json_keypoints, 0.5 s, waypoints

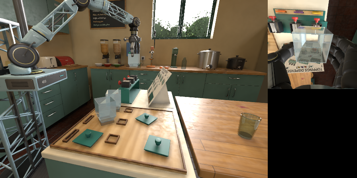R 735 436 385, 1 -1 -100, 31 95 0, 90, tips 0 -59 176, 30 54 178, 0 54 178, -30 54 178. Base. Camera 651 -780 394, 7 96 -28, 100 -7 1
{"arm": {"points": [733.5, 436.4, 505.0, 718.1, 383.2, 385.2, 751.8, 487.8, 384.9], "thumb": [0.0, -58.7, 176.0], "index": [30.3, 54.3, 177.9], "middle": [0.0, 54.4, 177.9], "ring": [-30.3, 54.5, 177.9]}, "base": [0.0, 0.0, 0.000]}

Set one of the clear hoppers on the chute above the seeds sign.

{"arm": {"points": [734.9, 461.4, 432.6, 723.1, 415.1, 312.7, 751.5, 505.9, 312.6], "thumb": [0.0, -29.8, 172.3], "index": [30.3, 37.1, 176.3], "middle": [0.0, 37.2, 176.3], "ring": [-30.3, 38.4, 176.4]}, "base": [-0.1, 0.0, 0.000]}
